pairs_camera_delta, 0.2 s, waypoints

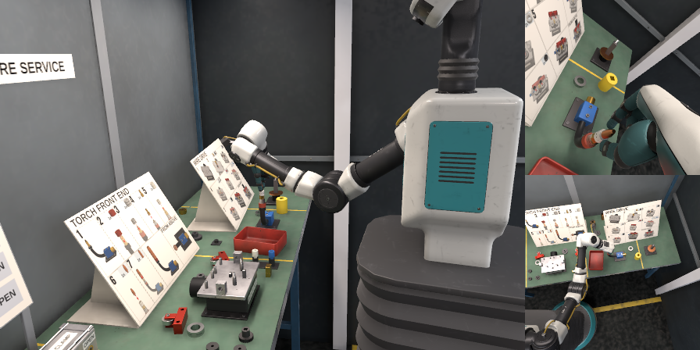R -3 37 1421, 4 96 27, 32 -27 91, 9, tips 14 30 125, 16 62 125, 7 45 63, -10 42 57, -22 41 52. Base. Camera 600, -4 -96 -27

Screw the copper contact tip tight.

position x=+0 y=+0 z=+0 rotation rx=-1.2 ry=-27.6 rz=-7.8 grip=+1 thumb thumb_x=+1 thumb_y=-1 thumb_z=+0 index index_x=-1 index_y=+1 index_z=+0 middle middle_x=+0 middle_y=-1 middle_z=+7 ring ring_x=+0 ring_y=-2 ring_z=+6 little little_x=+1 little_y=-1 little_z=+4 | base forward=+0 left=+0 turn_left=+0.0
